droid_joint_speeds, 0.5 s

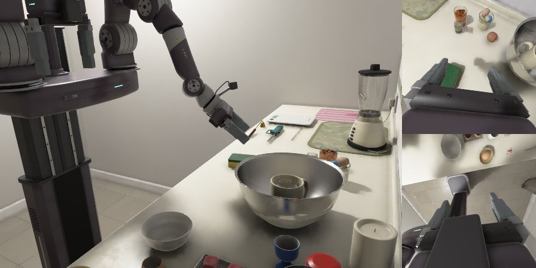R joints 12 2 1 124 0 53 -12, 339 -247 411, 0 0 -100, 0 -100 0, 94. L joints -3 10 93 56 -137 29 -24, 508 242 145, 65 30 -70, 37 -93 -5, 94. Torso joints 932. Camera 875 -653 457, -49 82 -31, 87 50 -5

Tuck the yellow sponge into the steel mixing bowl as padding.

[0.00, 0.00, -0.01, 0.00, 0.00, 0.01, 0.00, 0.00, 0.27, 0.67, -0.25, 0.15, -0.57, 0.51, 0.46, 0.00, -0.003]
